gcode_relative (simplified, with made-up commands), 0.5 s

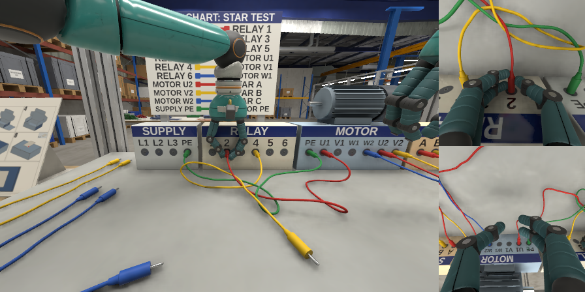R 441 -310 149, 22 -1 -97, 0 100 0, 22, tips 0 -20 146, 12 19 147, -12 19 147. L 596 -20 61, 10 0 -100, 3 100 0, 6, tips 0 12 145, 12 -11 146, -12 -12 146. Base. Head 0 15. Camera 200 0 184, 97 0 -26, 0 -100 0

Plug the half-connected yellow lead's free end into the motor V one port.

T2 G91 G1 X0.4 Y0.2 Z1.0 A0.0 B0.0 C0.0 S20.6
T2 M100 (thumb) 0.0 11.0 2.6
T2 M100 (index) 0.0 -9.3 1.7
T2 M100 (middle) 0.0 -9.5 1.9
